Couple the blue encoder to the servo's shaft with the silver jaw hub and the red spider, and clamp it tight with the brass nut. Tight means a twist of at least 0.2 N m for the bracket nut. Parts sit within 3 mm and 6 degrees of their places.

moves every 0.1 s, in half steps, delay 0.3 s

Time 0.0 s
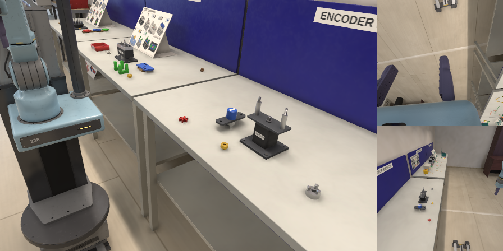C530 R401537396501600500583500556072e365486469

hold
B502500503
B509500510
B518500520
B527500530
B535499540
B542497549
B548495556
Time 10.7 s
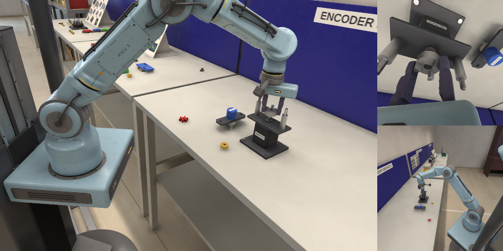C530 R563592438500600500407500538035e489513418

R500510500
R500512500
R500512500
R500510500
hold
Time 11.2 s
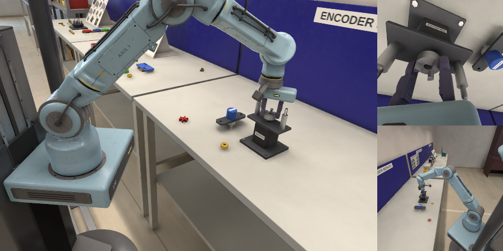C530 R563595437500600500407500538035e490513418

R500502500
hold
hold
R500502500500500502512
hold
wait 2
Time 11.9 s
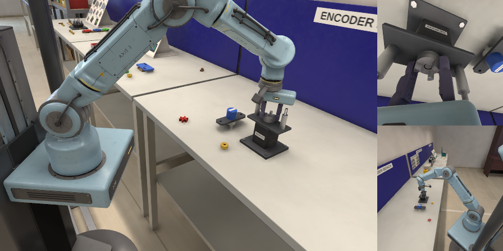C530 R563597437500600500407500538035e491514418

R498498500
R496496501
R493482503
R493464503
R475452504500502500500
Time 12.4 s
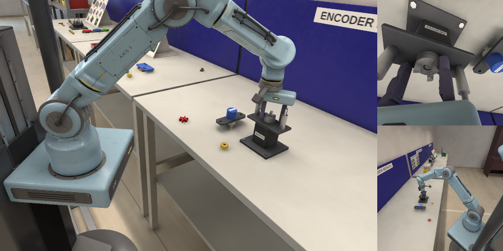C530 R563598437499600500407500538047e491514418

R442450507500506500500
R411462515500512500500
R393486522500514500500
R392512534500516500500
R398528547500518500500
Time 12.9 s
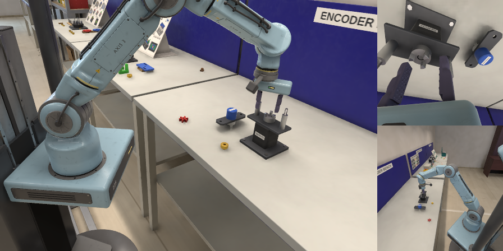C530 R556588438500600500408500540047e483507418

R406538561500518500500
R413544568500518502500
R419546569500518502500
R420550571500518500500
R418550572500518500500
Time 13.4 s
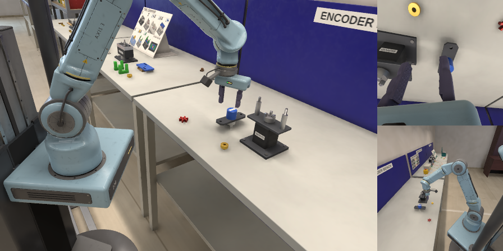C530 R526593451500600500417500555047e464495424

R418548571500516500500
R425548565500512500500
R437546555500510500500
R456540538500508500500
R474534522
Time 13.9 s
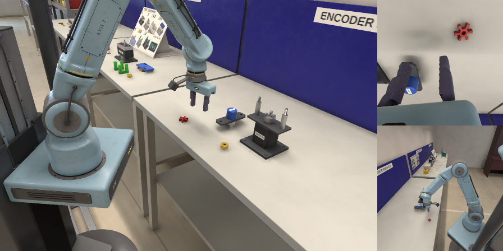C530 R506605469500600500426500567047e461496434

R488524510
hold
hold
hold
hold
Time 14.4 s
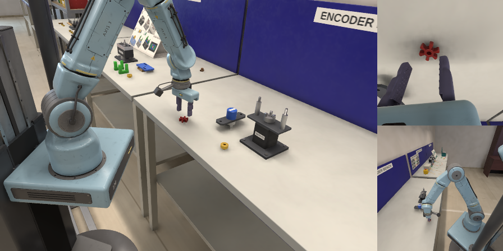C530 R495615478500600499430500571047e462499443

hold
hold
R502500500
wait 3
R498518500
R498536502
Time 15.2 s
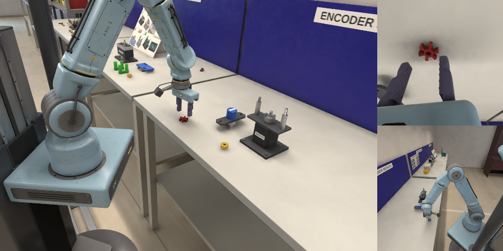C530 R495615478500600500430500571047e462499443

R500538500
R503528496
R503514496
hold
hold
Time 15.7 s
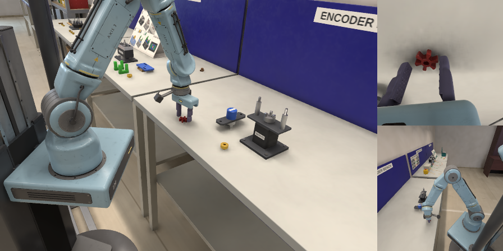C530 R495622478500600499430500571047e465502446

R500500500500500500486
hold
hold
hold
R500500500500500500494
hold
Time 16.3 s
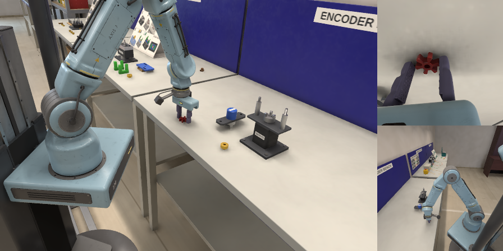C530 R496623478500600500430500571036e467502446

R500496500
R500476500
R504452499500504500500
R522428489500512500500
R544416478500520500500
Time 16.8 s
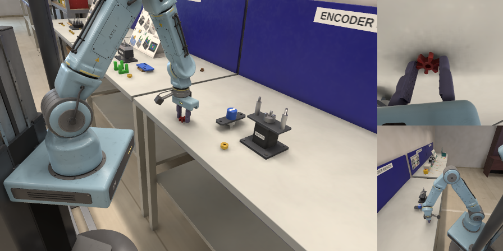C530 R496623478500600500430500571035e467502446

R566422464500528500500
R584438454500532502500
R592452451500534502500
R594454452500536500500
R594452452500538498500
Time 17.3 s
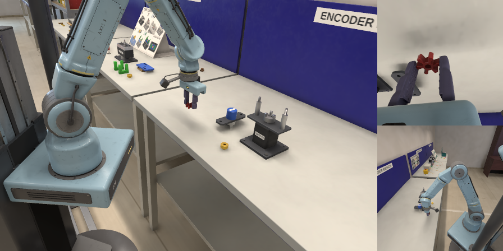C530 R507602472500600500443500582035e460496435

R594454452500536500500
R597452450500534500500
R597452448500532500500
R597452448498526500500
R599454448498520500500
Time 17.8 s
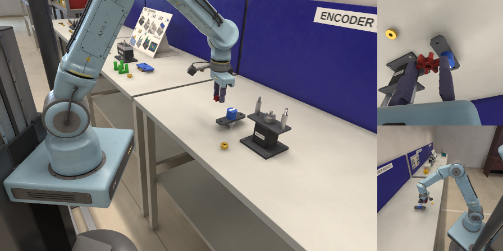C530 R532589458499600500474500597035e468499431

R603462447500512500500
R597478450
R570522464
R540560480
R515564494500500498500
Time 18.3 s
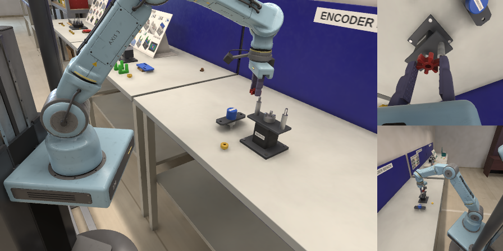C530 R559577444499600500493500600035e484509427

R502544498
R498522500
hold
hold
hold
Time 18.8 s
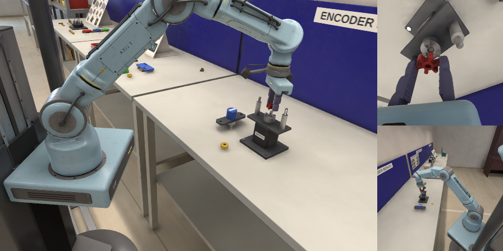C530 R567588440500600500493500600035e490515427

R500504500
R500508500
R500510502500502502500
R500512502
R500512500
R500510498
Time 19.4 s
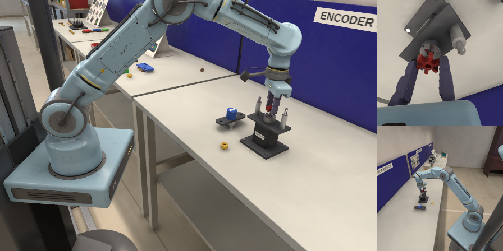C530 R567590440500600500493500600035e490515427

R500510500
R500512500
R500512500
R500510500
hold
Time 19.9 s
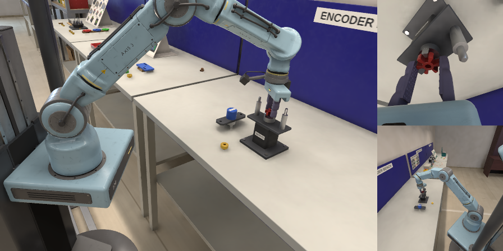C530 R567593440499600500493500600035e491516427

hold
R500504500502500500514
hold
hold
hold
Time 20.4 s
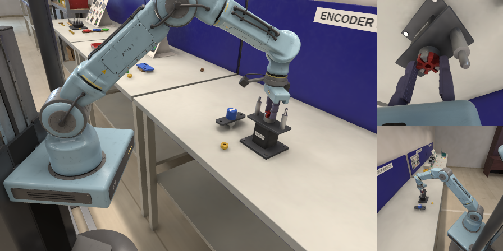C530 R567594440499600499493501600035e492516427

R500498502
R499494506
R499486506
R499470504
R493450503500504500500
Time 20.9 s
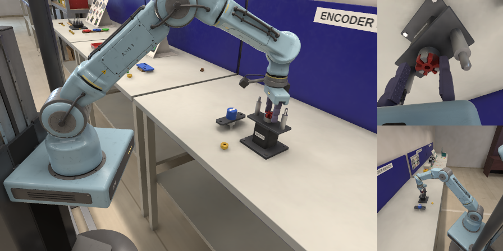C530 R567595440499600500493500600049e492516427

R474430508500510500500
R451428519500514500500
R430456538500518500500
R426498558500520500500
R444538576500522500500
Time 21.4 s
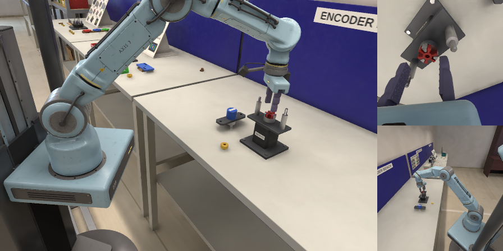C530 R565584442499600500497500600049e488512427

R463562583500522500500
R477574584500520502500
R480570578500518500500e510526556
R484566566500514500500
R488556551500508500500
